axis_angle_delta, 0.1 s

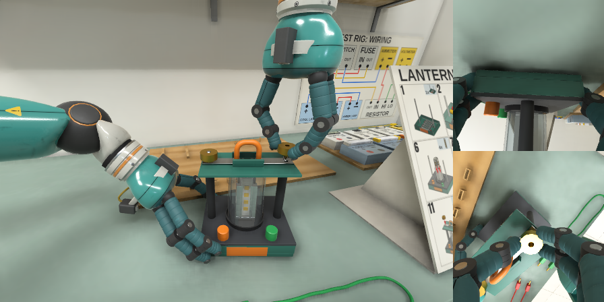R 404 -173 984, 0 0 -100, -86 -51 0, 16, tips 0 -16 145, 12 17 146, -12 18 146. L 434 -63 844, -20 -69 -69, 96 -28 0, 103, tips 0 60 146, 12 -60 147, -12 -60 147. Base. Head -16 24. Camera 197 -25 1078, 88 -25 -41, -27 -96 0

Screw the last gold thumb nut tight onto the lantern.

right position: 0.1 0.0 -0.7; gripper: 0.1; thumb: 0.0 1.0 -0.4; index: 0.0 -0.7 -0.2; middle: 0.0 -0.9 -0.3
left position: 0.2 0.0 0.0; rotation: -0.04 -0.24 0.97 0.5; gripper: 8.9; thumb: 0.0 -3.7 -0.1; index: 0.0 3.2 0.0; middle: 0.0 3.2 0.0
head: 0.1 0.0
